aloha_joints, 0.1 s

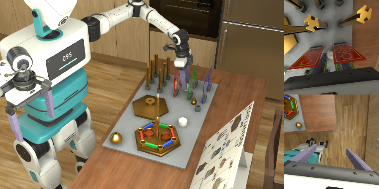R joints 118 71 -76 128 125 -115 66, 274 -291 1167, 0 0 -100, 0 -100 0, 128. L joints 87 89 -97 103 -97 71 -151, 409 507 915, 16 4 -99, -24 97 0, 46. Torso joints 404. Base. Camera 1096 -835 1997, -46 65 -61, 82 57 -1
[1.515, 1.549, -1.700, 1.799, -1.700, 1.245, -2.629, 0.36, 2.067, 1.244, -1.319, 2.237, 2.188, -2.005, 1.155, 1.00, 0.404, 0.000, 0.000, 0.000]

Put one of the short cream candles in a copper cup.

[1.514, 1.549, -1.701, 1.799, -1.701, 1.244, -2.629, 0.33, 2.067, 1.244, -1.319, 2.237, 2.188, -2.005, 1.155, 1.00, 0.404, 0.000, 0.000, 0.000]
